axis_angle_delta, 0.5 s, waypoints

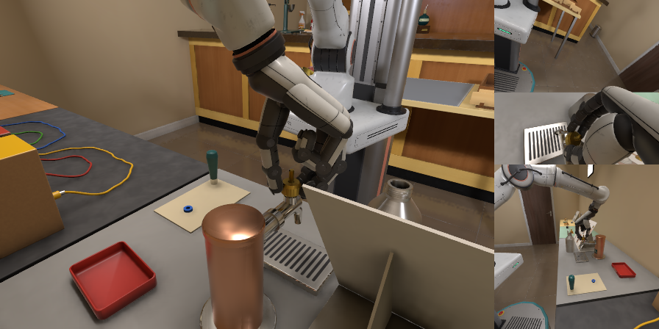R 582 350 174, 12 -6 -99, -87 48 -14, 21, tips 21 45 177, 35 87 177, 9 87 177, -15 60 80, -31 59 73. Base. Camera 887 642 415, -54 -71 -45, -79 61 -2

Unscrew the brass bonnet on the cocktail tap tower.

position: 0.0 0.0 0.0; rotation: -0.02 0.04 -1.00 6.7; gripper: 2.4; thumb: 0.0 -0.1 0.0; index: 0.0 0.2 0.0; middle: 0.0 0.2 0.0; ring: 0.0 -0.1 0.0; little: 0.1 0.0 0.1
base: 0.0 0.0 0.0
